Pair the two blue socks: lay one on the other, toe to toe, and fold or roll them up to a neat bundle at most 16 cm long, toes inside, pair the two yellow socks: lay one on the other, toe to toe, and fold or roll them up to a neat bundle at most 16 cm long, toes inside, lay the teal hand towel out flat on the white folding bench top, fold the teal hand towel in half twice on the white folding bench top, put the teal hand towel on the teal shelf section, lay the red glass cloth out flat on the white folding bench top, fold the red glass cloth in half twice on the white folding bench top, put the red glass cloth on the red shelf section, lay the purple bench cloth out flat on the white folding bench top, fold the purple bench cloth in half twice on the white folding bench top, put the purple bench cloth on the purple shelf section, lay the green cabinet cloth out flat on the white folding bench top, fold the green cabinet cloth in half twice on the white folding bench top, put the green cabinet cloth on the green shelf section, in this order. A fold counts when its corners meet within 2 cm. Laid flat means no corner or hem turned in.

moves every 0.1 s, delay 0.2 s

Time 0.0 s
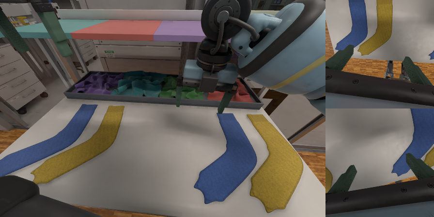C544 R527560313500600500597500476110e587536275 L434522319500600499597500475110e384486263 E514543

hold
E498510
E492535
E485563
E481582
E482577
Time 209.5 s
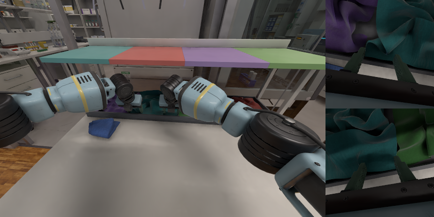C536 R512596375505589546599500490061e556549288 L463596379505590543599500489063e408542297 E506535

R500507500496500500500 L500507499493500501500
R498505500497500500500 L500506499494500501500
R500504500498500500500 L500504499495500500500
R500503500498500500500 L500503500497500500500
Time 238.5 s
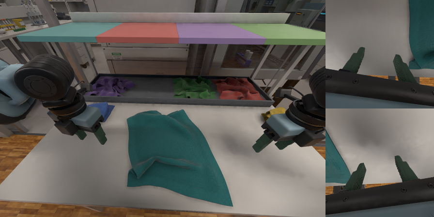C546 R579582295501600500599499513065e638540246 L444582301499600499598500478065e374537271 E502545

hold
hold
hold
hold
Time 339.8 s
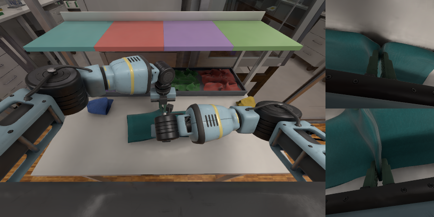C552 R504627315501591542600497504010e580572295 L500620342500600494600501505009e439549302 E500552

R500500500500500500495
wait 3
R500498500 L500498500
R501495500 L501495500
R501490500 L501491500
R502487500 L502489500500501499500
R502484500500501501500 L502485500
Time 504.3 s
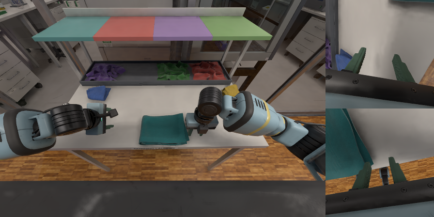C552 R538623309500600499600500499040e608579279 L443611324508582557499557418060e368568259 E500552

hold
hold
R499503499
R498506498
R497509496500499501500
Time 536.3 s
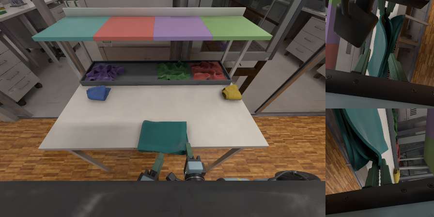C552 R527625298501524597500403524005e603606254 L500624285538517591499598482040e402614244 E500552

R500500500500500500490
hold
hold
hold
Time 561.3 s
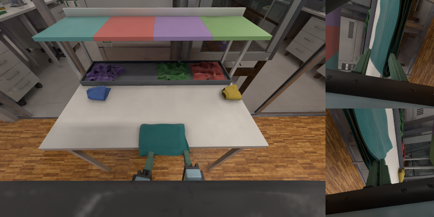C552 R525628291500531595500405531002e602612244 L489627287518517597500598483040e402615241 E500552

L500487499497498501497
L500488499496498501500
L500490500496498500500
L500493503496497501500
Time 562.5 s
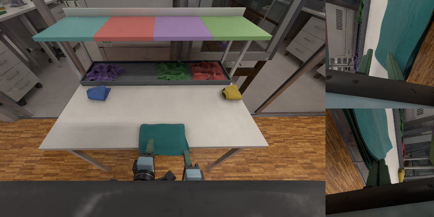C552 R525628291500531595500405531002e602612244 L489618298506536593500593464031e410616247 E500552

L500505519494497501503
L500506515495498501500
L500506510496499501496
L500507506
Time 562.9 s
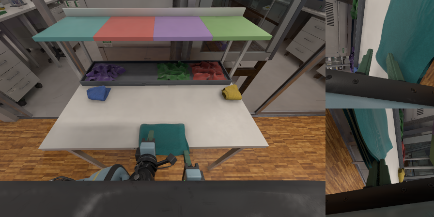C552 R525628291500531595500405531002e602612244 L489620307501544590500590456034e413616251 E500552

L500509502e499499502
L500510500
L500509500
L500507500
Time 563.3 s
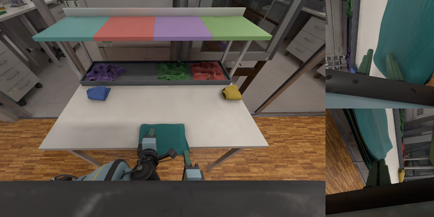C552 R525628291500531595500405531002e602612244 L489623310500547588500588453030e414616252 E500552

L500505500
L500504500
hold
hold
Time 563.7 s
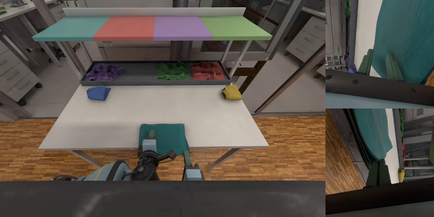C552 R525628291500530595500405530002e602612244 L489625310500547588500588453029e413616252 E500552

R501500500
R502500500
R504500501
R506500501
R506500501499501500500
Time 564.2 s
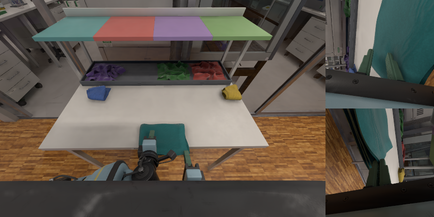C552 R525628291500530595500405530002e602612244 L489626310500547588500588453029e413616252 E500552

R505500500
R504500500 L500502500
R503500500
R502500501
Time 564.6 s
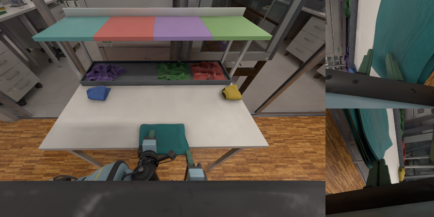C552 R527628291501531595500405531002e604611244 L489626310500547588500588453029e413616252 E500552

hold
R501500500
hold
hold
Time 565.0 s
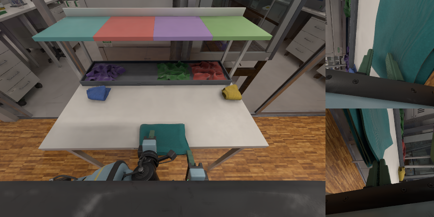C552 R528628291501531595500405531002e605610243 L489625310500547588500588453029e413616252 E500552

R500499500500500499515
R501499501500500499509
R501498501e501498504
R501498501501500500507
R500498501
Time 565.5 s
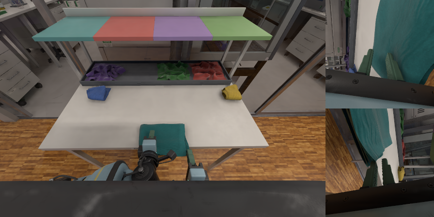C552 R529628291501531595499405531011e605610243 L489625310500547588500588453029e413616252 E500552

R500498501500500500503
R500498500
R500499498500500500504
R500500494
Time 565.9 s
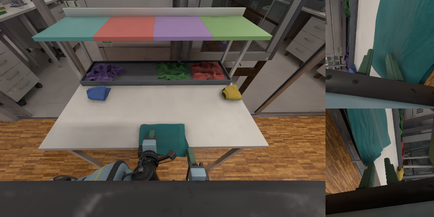C552 R529627291501531595500405531021e605610244 L489626310500547588500588453029e413616252 E500552

R500499492500500500505
R500499493
R499499493
R498497493
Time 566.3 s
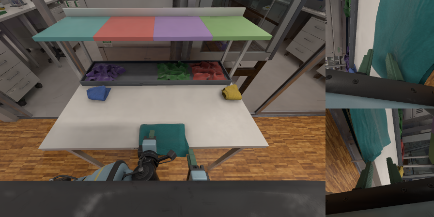C552 R529626289501531595500405531030e605610243 L489626310500547588500588453029e413616252 E500552

R497496493
R497496495
R497496497e498503495
R498497498e499502495
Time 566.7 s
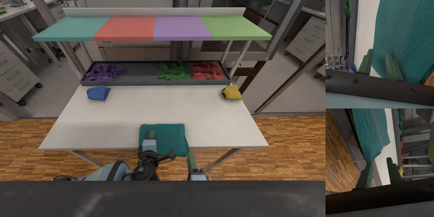C552 R528625286501531595500405531030e605611242 L489626310500547588500588453029e413616252 E500552

Re500501498
hold
hold
L500502501
L500502503
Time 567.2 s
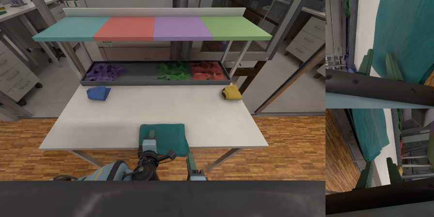C552 R527624285501531595500405531030e604612240 L489626310500547588500588453029e413616252 E500552

L499503505
L499503507
L499503509499499501500
L499503509
L499503507
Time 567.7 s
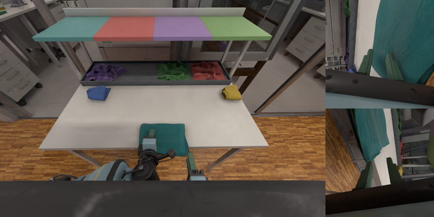C552 R527624285501531595500405531030e604612241 L489626312500547588500588453029e413615252 E500552

L499503504
hold
L499503502
hold
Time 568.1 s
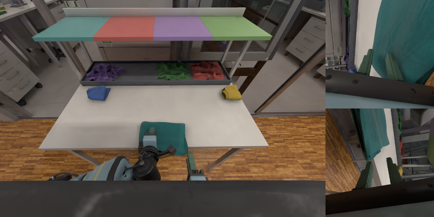C552 R527624285501531595500405531030e604612241 L489626314499547588500588453029e414615254 E500552

hold
hold
R501500500500499500500 L499501500
R501500500500498501500 L500497500
R502500500500497501500 L500493499
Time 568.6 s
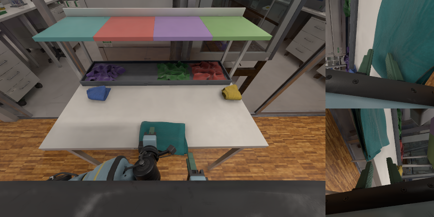C552 R527624285501531595500405531030e604612241 L488626315499547588500588453029e413615254 E500552

R504500499500496501500 L501490498
R505500498500495502500 L502489498
R505500499500495502505 L503490497500501500505
R505500500500494502500 L503493493501501499500
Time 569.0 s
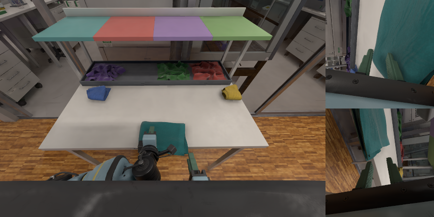C552 R528624285496531595499405531030e607610240 L489623314499548588499588452030e414615254 E500552

R506501500500493502500 L504496489502501499500
R508501501500492503500 L507496482502502499500e502503496
R508501501500491503500 L509496476502503499500e502504494
R508502501500490503500 L511497473503503498500e503505491
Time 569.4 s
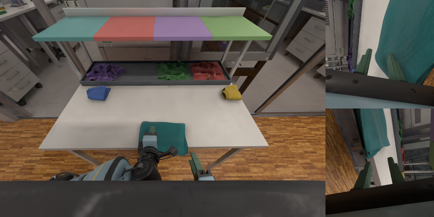C552 R530624284487530594500405531035e615605240 L490620311500546589499589454035e415615254 E500552

R508503501500489503505 L512498472504504498500
R508503502500489504500 L513498473504504498500
R506503502499489504508 L513499476504504498504
R504504502500489503500 L515501479504505498500
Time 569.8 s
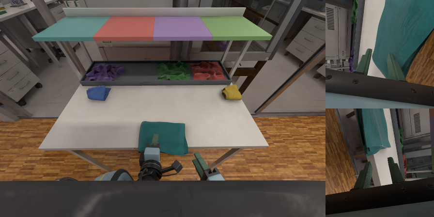C552 R534625285472529591500405530035e625594239 L494618300506542590499591458035e416617250 E500552

R503505503500490503511 L517505481504506498507
R503505503500490503500 L519508482504507497500
R503506504500490503504 L521511483504507497503e503502497
R502506504500490503500 L521513486504506498500
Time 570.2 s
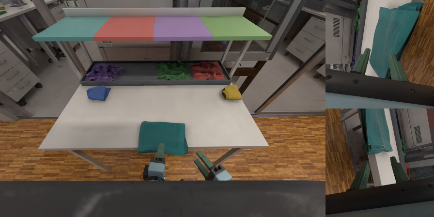C552 R536627286456528586500405531046e632585238 L501619290514537592499593463042e418619246 E500552

R501506505500491503500 L519513491503504499504
R500506504500493503500 L517515496
R499507504500495502503 L517517501500501500503
R499508504500495501500 L516518503
